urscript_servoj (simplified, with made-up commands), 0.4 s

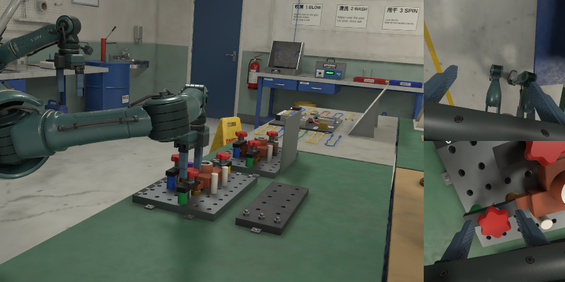R joints 106 49 -102 89 -79 90 114, 507 -277 104, 0 0 -100, 97 26 0, 64. L joints 113 46 -79 96 -70 115 -124, 425 225 263, 0 0 -100, 0 -100 0, 110. Torso joints 273. Base. Camera -293 -1078 467, 72 65 -24, 68 -73 7
right: servoj([1.8564, 0.8525, -1.7847, 1.5491, -1.3857, 1.5787, 1.9843])
right: rq_move(106)
left: servoj([1.9699, 0.8078, -1.3815, 1.6842, -1.2138, 1.9994, -2.1591])
left: rq_move(0)
set_torso([0.273])
set_base([0.000, 0.000, 0.0000])

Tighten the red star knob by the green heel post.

right: servoj([1.9386, 0.8363, -1.7847, 1.5142, -1.3313, 1.6468, 1.9670])
right: rq_move(14)
left: servoj([1.9735, 0.8056, -1.3804, 1.6795, -1.2118, 2.0033, -2.1599])
set_torso([0.271])
set_base([0.000, 0.000, -0.0001])
